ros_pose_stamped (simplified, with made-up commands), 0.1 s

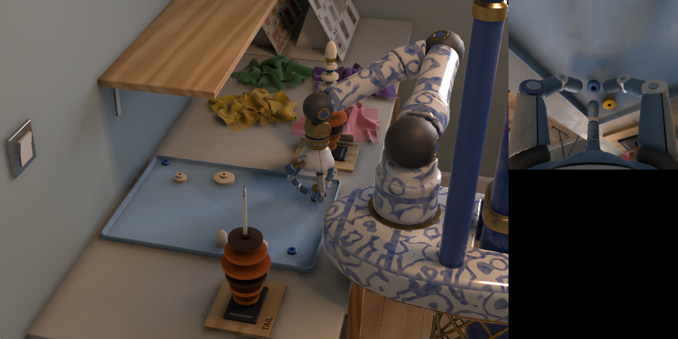R 307 -176 22, 0 0 -100, 50 -87 0, 34, tips 0 -26 132, 21 12 132, -21 12 132. Base. Camera -99 1492 1184, 27 -80 -54, -95 -32 -1
pose: {position: {x: 0.3068, y: -0.1763, z: 0.0224}, orientation: {x: 0.966, y: 0.258, z: 0.001, w: 0.002}}
gripper: {position: 0.0337}
thumb: {thumb_x: 0.0000, thumb_y: -0.0257, thumb_z: 0.1323}
index: {index_x: 0.0209, index_y: 0.0121, index_z: 0.1322}
middle: {middle_x: -0.0213, middle_y: 0.0124, middle_z: 0.1324}
base: {forward: 0.0000, left: 0.0000, turn_left: 0.000}

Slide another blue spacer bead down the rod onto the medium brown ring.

pose: {position: {x: 0.3039, y: -0.1813, z: 0.0223}, orientation: {x: 0.965, y: 0.262, z: -0.002, w: -0.002}}
gripper: {position: 0.0282}
thumb: {thumb_x: 0.0000, thumb_y: -0.0232, thumb_z: 0.1323}
index: {index_x: 0.0180, index_y: 0.0106, index_z: 0.1312}
middle: {middle_x: -0.0183, middle_y: 0.0110, middle_z: 0.1313}
base: {forward: 0.0002, left: 0.0000, turn_left: 0.000}
